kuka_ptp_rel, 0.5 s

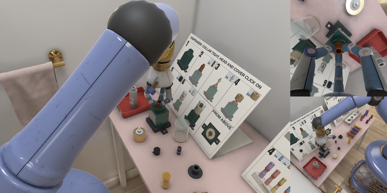R joints -14 49 41 84 -35 60 -47, 471 341 121, 0 0 -100, -33 94 0, 15, tips 0 -16 146, 14 8 146, -12 8 146. Torso joints 505. Base. Camera 223 -201 641, 26 72 -64, 94 -34 -1

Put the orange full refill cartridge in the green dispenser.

PTP_REL {A1 0.01, A2 -0.05, A3 0.02, A4 0.01, A5 0.02, A6 0.01, A7 0.00}
GRIP(27.9)
SET_thumb({thumb_x 0.0, thumb_y -17.5, thumb_z 4.6})
SET_index({index_x 17.8, index_y 11.6, index_z 5.9})
SET_middle({middle_x -18.1, middle_y 11.8, middle_z 5.0})
